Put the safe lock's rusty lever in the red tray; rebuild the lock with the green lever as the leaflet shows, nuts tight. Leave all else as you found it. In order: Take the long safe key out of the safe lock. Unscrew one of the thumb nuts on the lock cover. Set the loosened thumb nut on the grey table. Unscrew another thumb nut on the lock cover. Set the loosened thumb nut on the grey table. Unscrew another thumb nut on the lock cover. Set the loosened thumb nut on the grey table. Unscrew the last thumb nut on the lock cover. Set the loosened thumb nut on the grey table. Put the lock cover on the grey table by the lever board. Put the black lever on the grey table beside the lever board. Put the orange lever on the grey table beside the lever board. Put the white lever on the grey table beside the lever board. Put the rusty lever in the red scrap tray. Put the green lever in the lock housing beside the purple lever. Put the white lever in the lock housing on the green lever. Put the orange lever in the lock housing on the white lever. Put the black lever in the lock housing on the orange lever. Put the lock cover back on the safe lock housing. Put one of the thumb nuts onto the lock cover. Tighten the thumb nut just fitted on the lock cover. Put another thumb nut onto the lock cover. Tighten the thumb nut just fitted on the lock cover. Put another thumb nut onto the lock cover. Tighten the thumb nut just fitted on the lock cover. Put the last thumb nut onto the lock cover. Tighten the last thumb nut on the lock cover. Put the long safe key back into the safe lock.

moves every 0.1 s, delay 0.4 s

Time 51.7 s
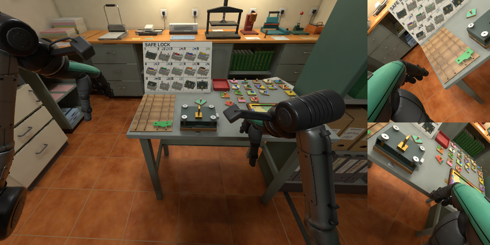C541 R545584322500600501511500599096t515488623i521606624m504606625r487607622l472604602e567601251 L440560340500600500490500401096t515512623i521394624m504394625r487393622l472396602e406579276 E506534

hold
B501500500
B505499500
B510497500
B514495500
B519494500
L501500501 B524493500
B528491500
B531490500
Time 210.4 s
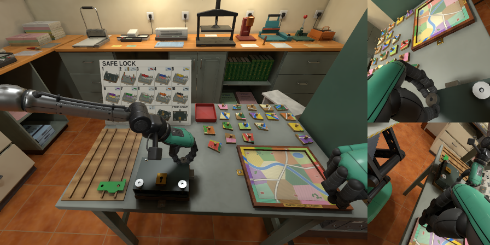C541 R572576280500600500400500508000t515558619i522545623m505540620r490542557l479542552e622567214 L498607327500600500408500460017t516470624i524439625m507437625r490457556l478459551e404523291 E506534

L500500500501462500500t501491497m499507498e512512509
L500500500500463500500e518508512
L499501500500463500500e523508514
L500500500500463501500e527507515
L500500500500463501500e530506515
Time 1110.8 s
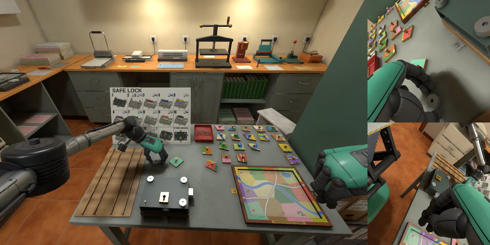C537 R573579289500600500400500508000t515561617i522543622m505540620r490542558l478541552e617578226 L467645368500600500400500509034t515478624i524428625m506428625r490460566l478461559e427565300 E506534

Lt500498500i500501500m500502500
L500500501t500497500
Rt502503499 Lt501493499i500503500m500504499r500500498l501500499
Rm500500501 L501500500t500499500i500499500m500501500r500500501l501500500
Rm500501501 Lt500502500i500501500r500500501
Rt502500500i499497499m500502501 Lt499498500i500504500m500504500r500500501
Rt502498501i499498499m501503501 Li500504500m500505500
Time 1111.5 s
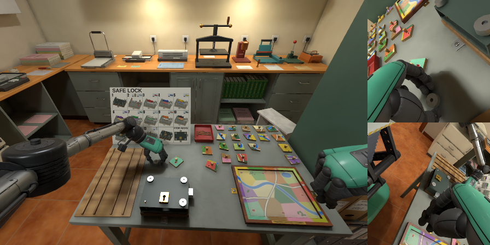C537 R573579289500600500400500508000t515561617i522544623m505540619r490543557l478541552e617577226 L467645369500600500400500509029t515474624i524430625m506431625r490460565l479461559e427565300 E506534

Rt502499501r500500501 Lt500496500i500504500m500505500
Rt502500500m500502501l501500501 Lt500497500i500504500m500505500
Rt501499501m500502502 Lt500501500i500504500m500505500
Rr500499500 Li500505500m500500499
Rt502500500m500501501 Li500505500m500499499
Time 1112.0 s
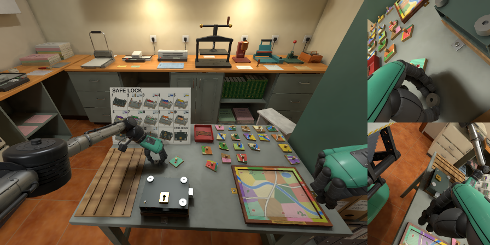C537 R573579289500600500400500508000t516561617i522545623m505541620r490543557l478541552e617577226 L467645368500600500400500509022t515472624i524434625m506436625r490460566l479461559e427565300 E506534

Rt501497501i499498499m500503501 Li500505500
Lt501497500i500501500m500502500
Rt502500500i499497499m500502501 Lt501492498i499501499m500504499r500499498l500500499
Rt502504498i499495498m500500501 Lt501493499r500500497l500500497
Rr500501499l500500499 Lt501493499i499503499m500503499r500500497
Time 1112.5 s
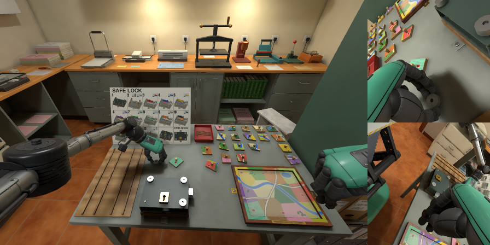C537 R573579289500600500400500508000t515561617i522545623m505540620r490542558l479541553e617577226 L467645368500600500400500509020t515474624i524440626m506436625r490460566l479461559e427565300 E506534

Rt502500500i499497498m500502501 L500498500i500504499m500504499r500500497l500500498
Rt502498501i499498499m500502501 L500495500t500492498i500505499r500500497l500500498
Rt502499500 L499493500r500500497l500500498
Rt502502499i498496499m500500501 L499492500r500500497l500499498
Ri498496498 L500493499500497500500m499505498r500499497l500499498e489492500
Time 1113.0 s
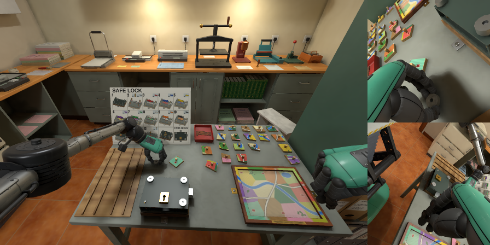C537 R573579289500600500400500508000t515561617i523544623m505540620r490543557l479541552e617578226 L467645368500600500400500509018t515472624i523439625m506438625r490460563l479461556e427565300 E506534

Rt502501500i499496498m500501501 L500493499500494500500
Rt502497502i500498499m501504502r500500501l500500501 L499492500500491500500r500499498l500499498
Rt502498501i499498499m501503501 L500491500500489499500
Rt501497501i499499499 L500490500500488499500
Rt500496502m500504502r500499501l500499501 L499490500500488500500m500504499r500499499
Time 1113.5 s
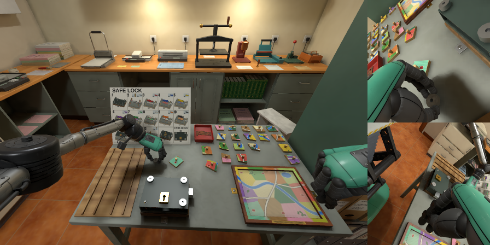C537 R573579289500600500400500508000t515561617i522544623m505540620r490543557l479541552e617577226 L467641368499600500400499505017t515471624i524440626m506438625r490459558l479459553e422561299 E506534

Rt501499501i499497499m500503502 L499490500500488500500
Rt501502499i499496498m500501501r499500500 L500490499500487499500
Ri499496498r499501499l500501499 L500491499500487500500
Rt501499501i499497499m500502502 L500490499500488500500
Rt501500500m500501501 L500490499500488500500
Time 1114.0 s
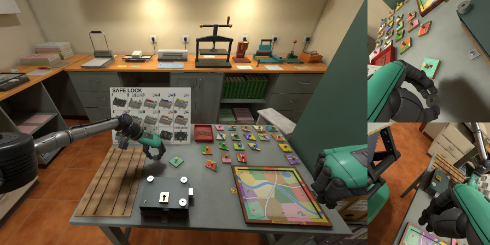C537 R573579289500600500400500508000t515561617i522545623m505540620r490542559l478541553e617577226 L467637368500600500401500484017t515471624i524440626m506438625r490458557l478459552e412558296 E506534

Rt501498501i499498499m500502501l501500500 L500490499500488500500
Rt501495502i499499499m501504502r500499500 L501490500500488500500e491486497
Rt501497502i499498499m501503502r500499501l501499501 L500489500500488500500e492485498
Rt501500500i499497499m500502501 L500489500500488500500m500505498r499499499e493486497
Rt501499501i499497499 L500490500500488500500e494486498
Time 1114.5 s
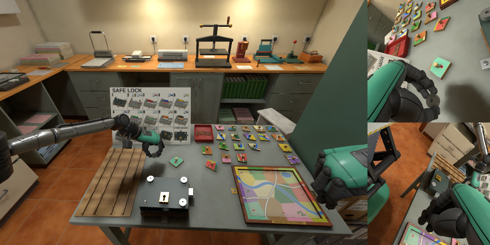C537 R573579289500600500400500508000t515561617i523545624m505540620r490543558l478542553e617577226 L467632368500600500408500462017t515471624i524440626m506438626r490458557l478459552e405553293 E506534

Rt500496502i499499499m500504502 L501491500500487500500
Rt501498501i499498499m500503502 L501492499500487500500
Rt501499501i499497499 L500491497500487500500
Rt502501500i498496499m500501501r500500499l500500499 L499494492500487500500t500491498i499505498l500500499
Rt501498501i499497499m500502501 L499496488500487500500t501489497m500506497
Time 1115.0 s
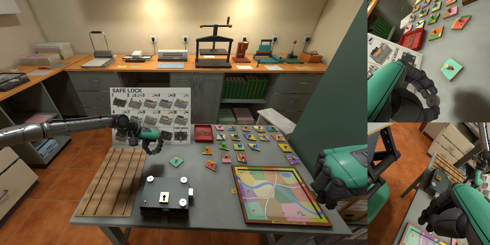C537 R573579289500600499400500508000t515561618i523545623m505541620r490542559l479541553e617577226 L467626368500600500419500442017t515471624i524440625m506438625r490457556l478459552e402545293 E506534

Rt501494503i499499499m501505502 L500496484500486500500
Rt501493503m501505503r500500501l500500501 L500497482499485500500
Rt501497501i499497498m501503502 L500497483499485500500
Rt501499500 L500498483500485500500
Rt501500500i499497499m500502501 L500498483500486500500
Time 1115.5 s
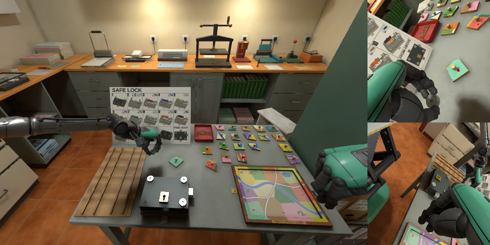C537 R573579289500600500400500508000t515560618i523546624m505541620r490542558l479541553e617577226 L466623363500600500435500424017t515471624i524440625m506439625r490457556l478459551e399537290 E506534

Rt501501500i499497499r500500499l500500499 L499498483500486500500e493502493
L499497484500485500500
Rt501499500r500501499 L500498484500485500500
Rt501498501i498498499 L500499483499485500500
Rt501499501i498497499 L500498483499486500500
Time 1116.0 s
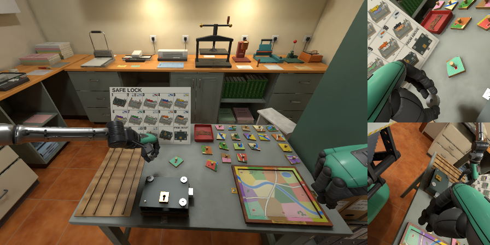C537 R573579289500600499400500508000t516561617i523545623m505541620r490542559l478541553e617577226 L466622354500600500457500410017t515471624i524440625m506439625r489457556l478459551e394538286 E506534

Rt501501500i498496498m500501501 L500498484500486500500
Rt502500500i499496498m500502501 L500497484500486500500
Rt501497501i499497499m500503502 L500498484500486501500t500491498i499504499m500505499
Rt502499500i499497498m500502501 L500499484500486501500t500492498m500504499
Rt502501500i499496498 L500500484500487500500t500491498m500505498e504501504
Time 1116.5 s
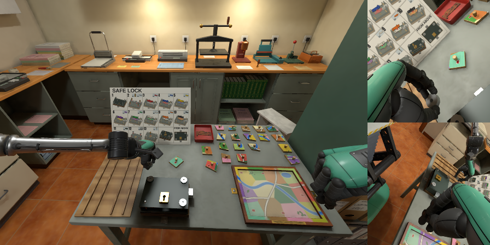C537 R573579289500600499400500508000t515561618i522546624m505541620r490542558l478541553e617578226 L466622345500600500483500401017t515471624i524440625m506439625r489457556l478459551e392540284 E506534

Rt502502499i499495498m500501501 L501501484500488500500t500492498
Rt502504498i498495498m500500501r500500499l501501499 L501501484499488500500i499504499m500505498
Rt502500500i498497499m500502501 L501501484499488500500
Rt502498501i499498499 L501501484500487500500m500504498
Rr500500501l500500501 L501502484500487501500
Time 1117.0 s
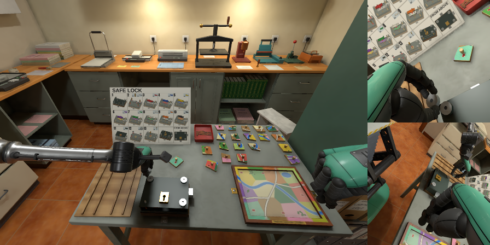C537 R573579289500600500400500508000t515561617i523545623m505541620r490542558l478541553e617577226 L466621337500600501508501400017t515471624i524440625m506439625r489457556l478459551e393541285 E506534

Rt502500500i499496498 L501502485500488501500
Rt502501499m500501501 L501502484499488500500
Rt502502499i498496498r500500499 L500502484499488500500
Rt502503499l500500499 L500502485500488500500
Ri499495498 L500502484500488500500e509503507
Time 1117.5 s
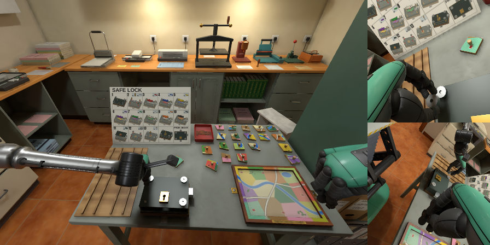C537 R573579289500600500400500508000t515561617i522545623m505540620r490542558l478541553e617577226 L466622328500600501530500405017t514471624i524440625m506438625r489457556l478459551e396544287 E506534

Ri499496498 L500502484500488500500
Rt502500500i499497498m500502501 L499502485500488501500
Rt502498501i499498499 L500502485499488500500
Rt502501500i499497499m500501501 L501501487499490500500
Rt502502499i499496499 L501502491500493500500
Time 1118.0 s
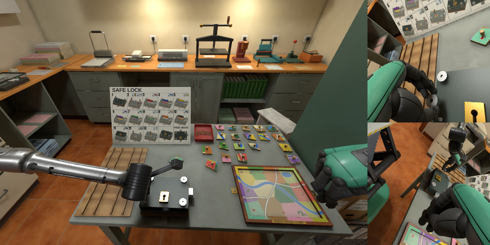C537 R573579289500600500400500508000t515561617i523545623m505540620r490542557l478541552e617577226 L466623320501600501551500414017t514471624i524440625m506438625r489457556l478459551e399546290 E506534

Rt502500500i499496498m500502501 L501503496
Rt502497502i499498499m501503502l501500501 L500505499
Rt502497501i499498499r500500501 L500507500
Rt501499501i499497499 L501506500
Rt501495502i499498499m500504502
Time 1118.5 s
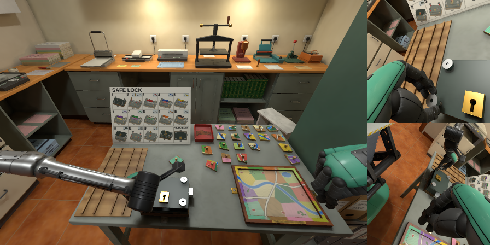C537 R573579289500600500400500508000t515561617i523545624m505540620r490542557l478541552e617577226 L467624314501600500563500423017t514471624i524440625m506438625r489457556l478459551e402549292 E506534

hold
Rr500499501l500499501
Rt501501500i499496498m500502501
Rt502502499i499495498m500501501r500500499l500500499
Rt502502499
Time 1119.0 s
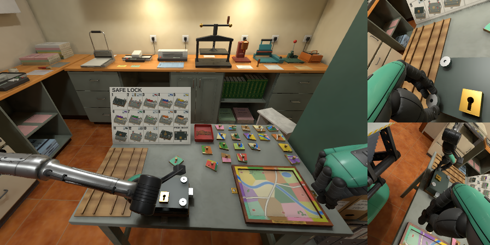C537 R573579289500600500400500508000t515560617i522545623m505541620r490542558l479541553e617577226 L467626314500600500563500423017t514471624i524440625m506438625r489457556l478459551e403550292 E506534

Rt502500500i498497499m500502501
Rt501498501i498498499
Lt501492498l501500501
Rt502500500i499496498
Rt502501500i499496498m500502501
Rm500501501
Rt502501499
Rt502500500i499497499m500502502
Rm500502501
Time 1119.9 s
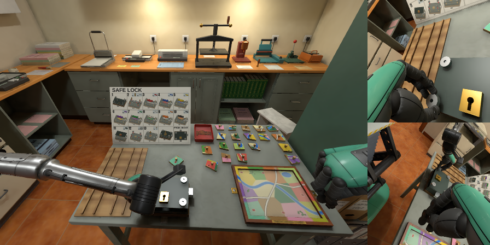C537 R573579289500600500400500508000t515561617i522545623m505540620r490542558l478541552e617577226 L467626314500600500563500422017t515471624i524440625m506438625r489457556l478459551e403550292 E506534

Rt502501499i498496498m500501500
Rt502499500i498497498m500502501
Rt502501500i499496498
Rt503505497i499494497m500499500
Rr500501499l500501499 L499500501
Rt502502500i498497499m500501501
Rt502502499m500501500
Rt502501500m500501501
Rt502498501i499497499m501503502l501499501 L499500500
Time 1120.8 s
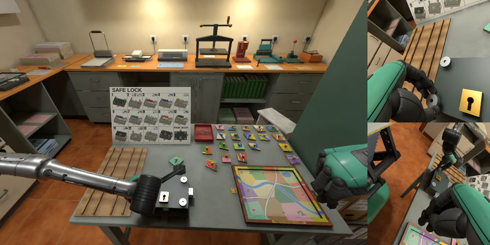C537 R573579289500600500400500508000t515562616i523543622m505540620r490542557l478541552e617577226 L467626314500600500563500422017t515471624i524440625m506438625r489457556l478459551e403550292 E506534

Rt502499500i499497498m501502501r500500501 L500501500
Rt501497502i499497499m501503502r500499501 L500502500
Rt501496502i499498499m500504502r500499501l500500501 L500502500
Rt500497502m500503502 L500502500
Rt500494503i499498499m500504503r500500501l500500501 L500503499
Rt501498501i499497499m500503502
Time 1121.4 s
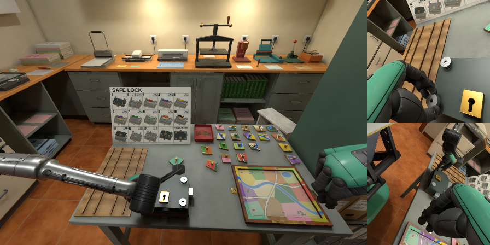C537 R573579289500600500400500508000t516561617i523545623m505540620r490543557l479541552e617577226 L467627315500600500563500423017t515471624i524440625m506438625r489457556l478459551e403551292 E506534

L500502500
Rt501496502i499498499m501504502
L500501500
hold
hold
